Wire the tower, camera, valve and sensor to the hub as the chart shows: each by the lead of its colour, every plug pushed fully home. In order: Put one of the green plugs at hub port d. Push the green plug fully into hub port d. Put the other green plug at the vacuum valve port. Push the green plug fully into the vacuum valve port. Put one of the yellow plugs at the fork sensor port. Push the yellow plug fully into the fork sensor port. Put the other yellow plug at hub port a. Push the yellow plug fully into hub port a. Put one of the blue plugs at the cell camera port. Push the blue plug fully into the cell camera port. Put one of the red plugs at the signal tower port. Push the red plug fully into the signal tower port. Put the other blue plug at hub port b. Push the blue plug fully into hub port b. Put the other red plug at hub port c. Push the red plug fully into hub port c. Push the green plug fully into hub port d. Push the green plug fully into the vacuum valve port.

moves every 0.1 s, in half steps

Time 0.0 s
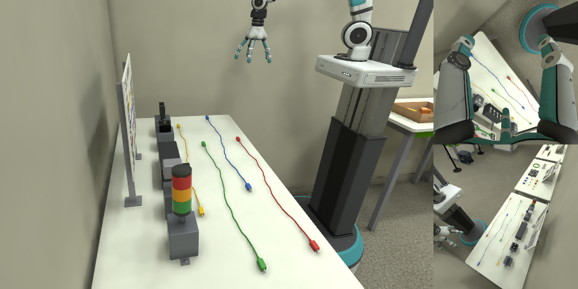C527 R549558610500600500525500403158t500410647i585472647m553573647r447573647l415472647e629438585

R502498502t500497499i503499499m499499500r501499500l502501500
Rt500483490i511497494m497496501r503496501l504502501
Rt500481488i512496493m492488504r508488504l514504504
Rt500481487i512496493m492488504r508488504l514504504
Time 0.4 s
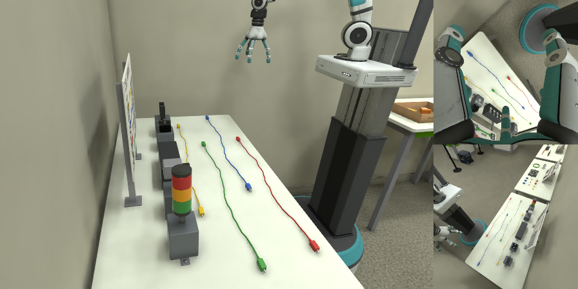C527 R549558610500600500524500403158t500394637i595469642m548566649r452566649l422475649e629438585

Rt500485488i512496493m492488504r508488504l514504504
Ri511496493m491488503r509488503l514505503
Rt500494495i508497494m491488502r509488502l514505502
Rm491488501r509488501l514505501
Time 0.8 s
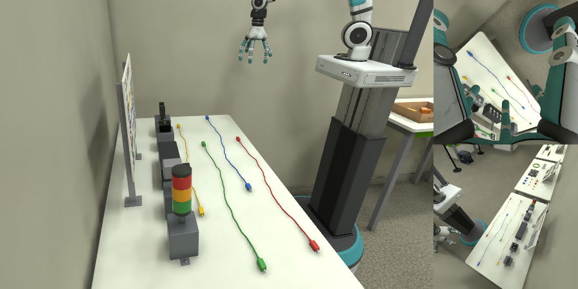C527 R549558610500600500524500403148t500382628i607465634m538552652r462552652l439480652e629438585

Ri504499496m492490501r509488501l512504501
Ri505499496m494492500r509488500l510503500
Ri504499496m495494499r509488499l508502499
Rm497496499r509488499
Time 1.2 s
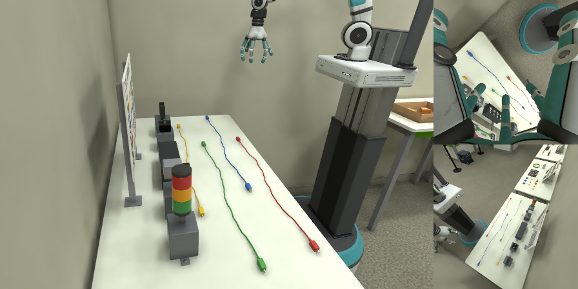C527 R549558610500600500524500403129t500381627i611464630m530542652r472538652l451484652e629438585

Rm497496499r508489498l504501499
Rm497496498r508489497l504502498
Rr508489497l504502499
Rm498497498r508489496l504502498
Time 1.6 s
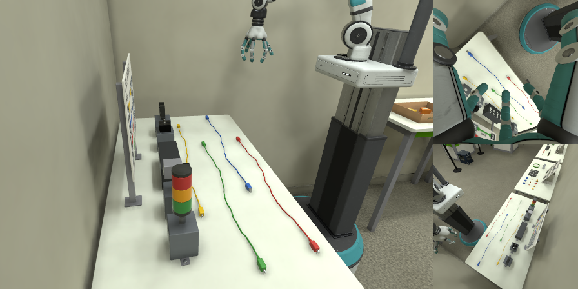C527 R549558610500600500524500403114t500381627i612464629m527538650r482525650l456486651e629438585

R504498500m498496498r508489495l504501498
Rm497496498r508490495l504501498
Rm497496498r508490494l504501498
R502498502m497497498r507490494l504501498
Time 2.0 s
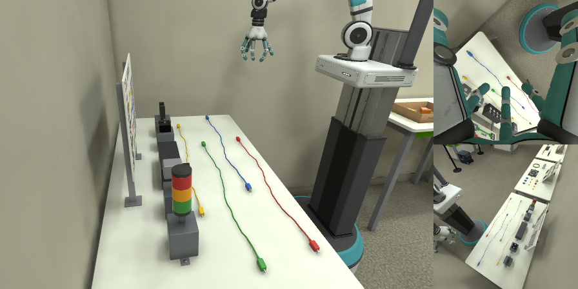C527 R549558609500600500524500403101t500381627i612464629m524533648r491513643l461487648e630438585

Rr507490493
Rr507491493 B501501500
Rr506491492 B506506500
Rr506491492 B514515500
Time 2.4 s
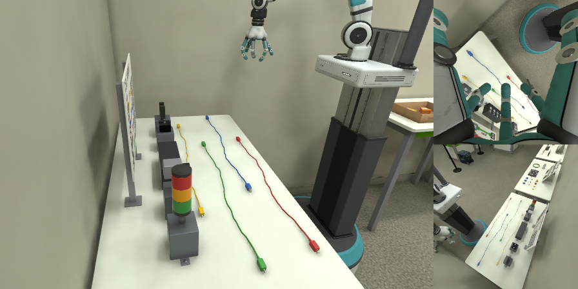C527 R548557609500600500524500403090t500381627i612464629m523532647r499502635l463488647e629438584

Rr506492492 B524526500
Rr506492491 B532535500
Rr506493491 B538541500
Rr505493490 B542544500
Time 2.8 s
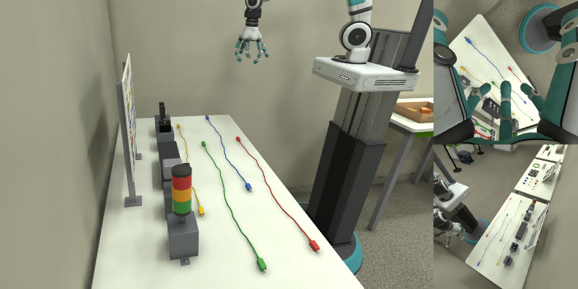C527 R538557589500600500525500403095t500381627i612464629m523532647r506493625l463488647e620438568

Rr505493490 B543545500
Rr504494490 B540544499
Rr504494490 B536539499
Rr504495489 B530532500
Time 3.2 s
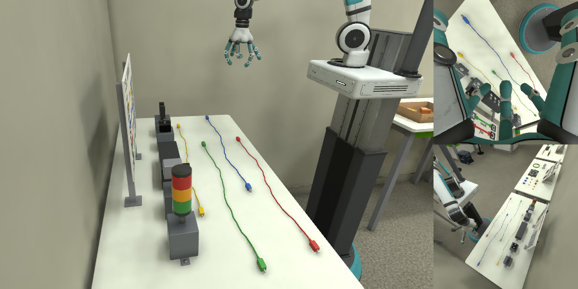C527 R526558567500600500524500403101t500381627i612464629m523532647r511485613l463488647e608438546

Rr503496491 B522523500
Rr502498492 B512513500
Rr501499494
Rr500499495
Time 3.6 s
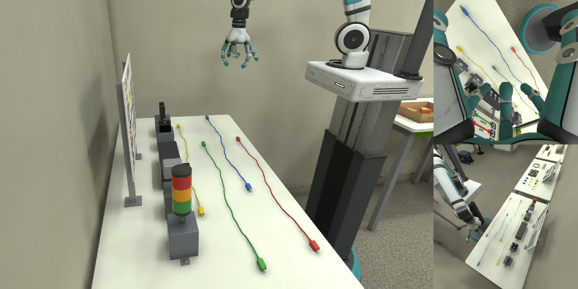C527 R523557562500600500524500403104t500381627i612464629m523532647r513482603l463488647e604438538

Rr500500495
Rr500500496
Rr500500496
Rr500500496
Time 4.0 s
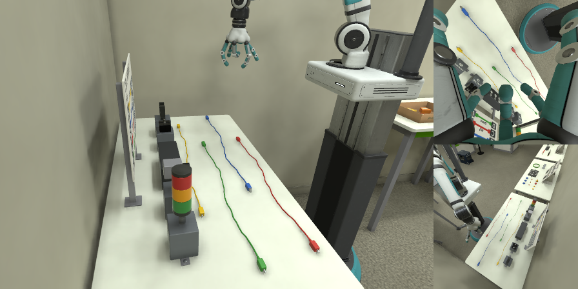C527 R523558562500600500524500403104t500381627i612464629m523532647r513482599l463488647e603438538

Rr499500496
Rr499501496
Rr499501497
hold
R502502500r500500499
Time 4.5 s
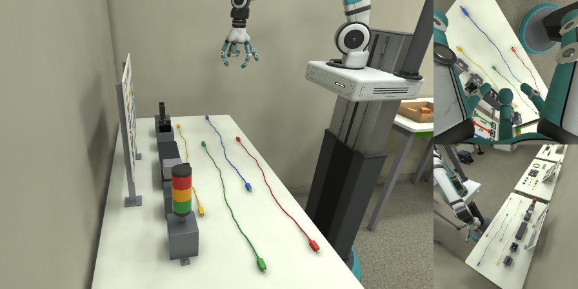C527 R523558562500600500524500403103t500381627i612464629m523532647r512483594l463488647e603438538

R502512500e500512500
R502526502e500530500
R502540502e500542500
R502550500e496544500
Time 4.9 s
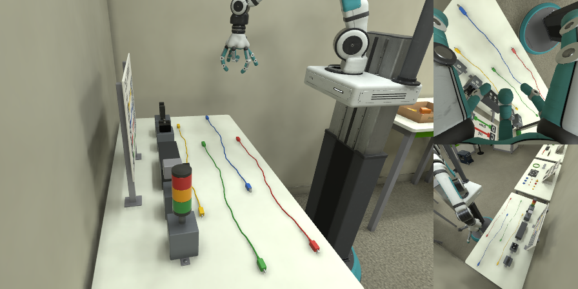C527 R523565562500600500524500403103t500381627i612464629m523532647r512483593l463488647e603443538

R502548500e496544500
R502544502e498542500
R502540502e500542500
R502540500e500542500
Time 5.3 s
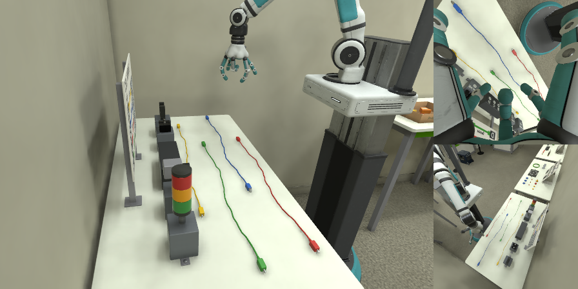C527 R523575562500600500524500403103t500381627i612464629m523532647r512483593l463488647e602452538

R502538500e502542500
R502538502e502542500
R502538502e502542500
R502532500e504540500
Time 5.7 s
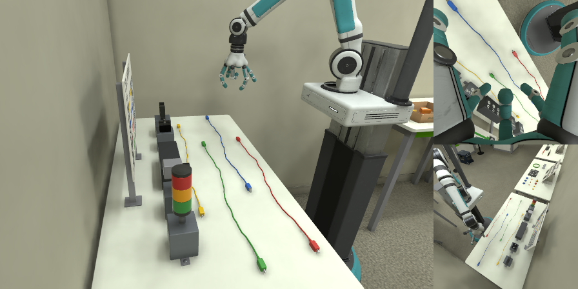C527 R523583562500600500524500403103t500381627i612464629m523532647r512483593l463488647e603461538

R502520500e506530497
hold
hold
hold
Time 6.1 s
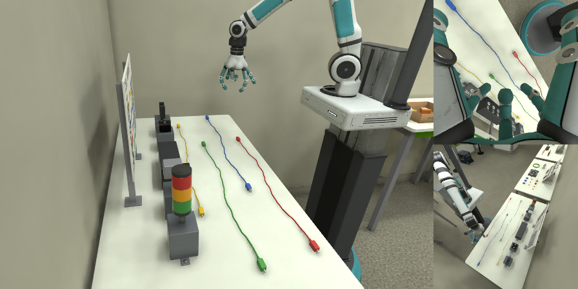C527 R523585562500600500524500403103t500381627i612464629m523532647r512483593l463488647e604465538

hold
hold
hold
R500500496500502500500
R495500489498504500500
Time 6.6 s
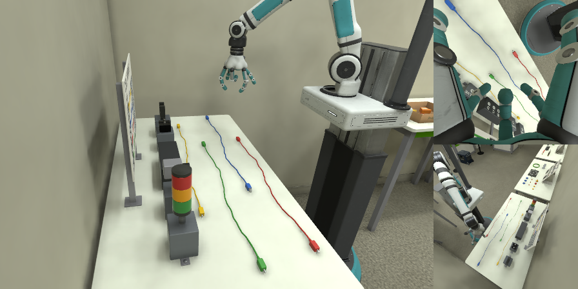C527 R522585562500600500523500403103t500381627i612464629m523532647r512483593l463488647e603465538

R488502479496508502500
R482506470494512503500
R479508458492516501500
R474508449490520501500
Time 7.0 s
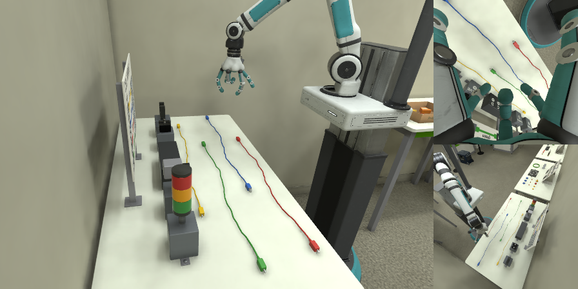C527 R518587554499600495514496401103t500381627i612464629m523532647r512483593l463488647e601466537

R471508439490524501500
R467510427488528501500
R466512417486532502500
R465514409484534500500
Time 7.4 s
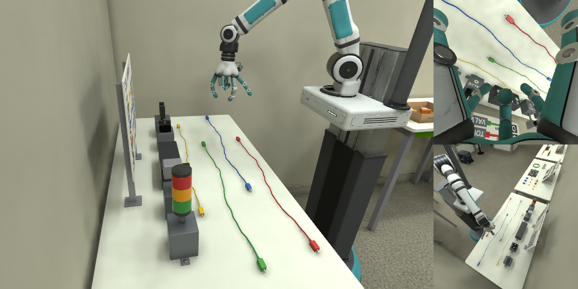C527 R510589537497599487492487401103t500381627i612464629m523532647r512483593l463488647e596468535

R466514399482536498500
R469516391481538494500
R472514382481542492500
R478516376479544490500
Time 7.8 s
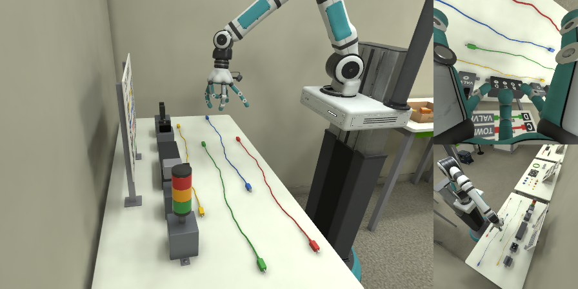C527 R504593512496597476462476411103t500381627i612464629m523532647r512483593l463488647e589471530

R481516367479544488500
R486516363478546484500
R494516358478548480500
R501518355477548478500
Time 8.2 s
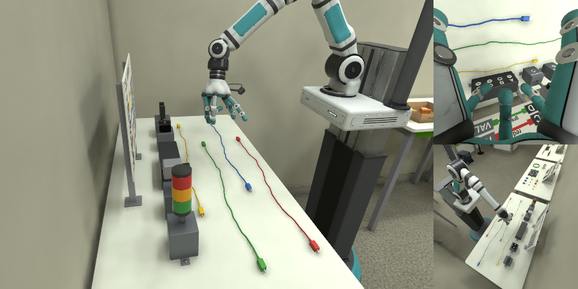C527 R501597482498593463431472433103t500381627i612464629m523532647r512483593l463488647e582475522

R507518354479548476500
R515516355481548472500
R524516356480546470500
R530516358482546470500
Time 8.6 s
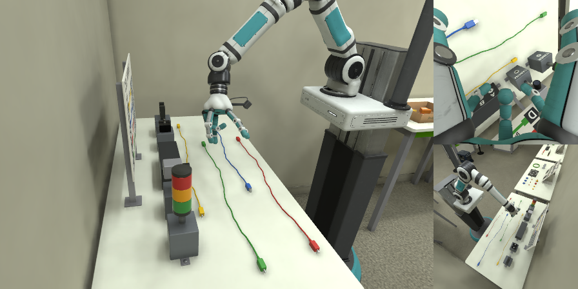C527 R505601450502587451408482465103t500381627i612464629m523532647r512483593l463488647e577480511

R536518363484546468500
R543518368484544466500
R548516374486542463500
R553516381488538463500
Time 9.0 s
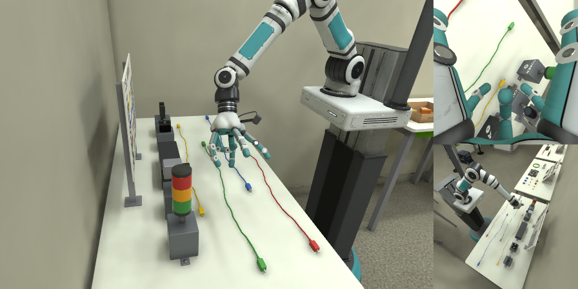C527 R514605421507581442400507497103t500381627i612464629m523532647r512483593l463488647e576486499

R556516389490536465500
R557516399492534465500
R558514407492532467500
R557514415494530468500
